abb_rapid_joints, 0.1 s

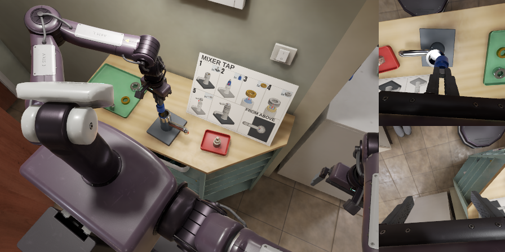R joints 2 118 -3 105 -81 27 106, 379 -484 325, 0 0 -100, 0 100 0, 110. L joints 112 46 -115 117 -75 9 155, 423 185 209, 0 0 -100, 7 100 0, 9. Torso joints 850. Base. Camera 12 -248 1052, 39 28 -88, 54 -84 -2
T_ROB_R: MoveAbsJ [2.3,118.3,-3.4,105.0,-81.2,27.0,105.7], vmax, fine, tool0;
T_ROB_R: g_MoveTo 110.0;
T_ROB_L: MoveAbsJ [111.5,45.9,-115.3,117.0,-74.7,8.6,154.8], vmax, fine, tool0;
T_ROB_L: g_MoveTo 8.8;
Set_torso [849.8];
Set_base [0.0,0.0,0.0];

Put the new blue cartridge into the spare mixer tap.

T_ROB_R: MoveAbsJ [2.4,118.4,-3.3,105.1,-81.3,27.1,105.8], vmax, fine, tool0;
T_ROB_L: MoveAbsJ [110.3,43.3,-115.0,116.6,-73.7,8.6,160.6], vmax, fine, tool0;
T_ROB_L: g_MoveTo 0.0;
